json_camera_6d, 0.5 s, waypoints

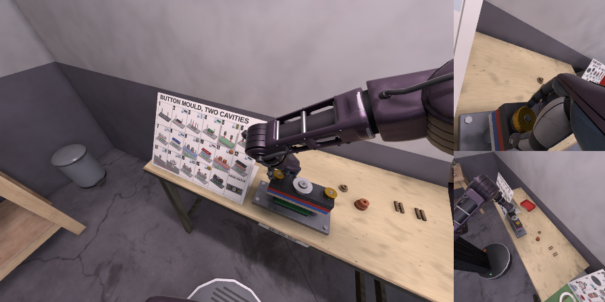R 158 69 505, 0 69 72, 93 -26 24, 27, tips 13 12 104, 12 66 105, 6 37 62, -8 34 54, -18 33 48. Base. Camera 561, 0 -69 -72
{"arm": {"position": [0.158, 0.069, 0.505], "rotation": [-0.356, -0.674, 0.647, 0.935, -0.258, 0.244], "gripper": 0.027, "thumb": [0.013, 0.012, 0.104], "index": [0.012, 0.066, 0.105], "middle": [0.006, 0.037, 0.062], "ring": [-0.008, 0.034, 0.054], "little": [-0.018, 0.033, 0.048]}, "base": [0.000, 0.000, 0.000]}

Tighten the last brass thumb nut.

{"arm": {"position": [0.159, 0.070, 0.505], "rotation": [-0.834, -0.398, 0.383, 0.552, -0.604, 0.575], "gripper": 0.027, "thumb": [0.013, 0.012, 0.104], "index": [0.012, 0.066, 0.105], "middle": [0.006, 0.037, 0.062], "ring": [-0.008, 0.034, 0.056], "little": [-0.018, 0.033, 0.050]}, "base": [0.000, 0.000, 0.000]}
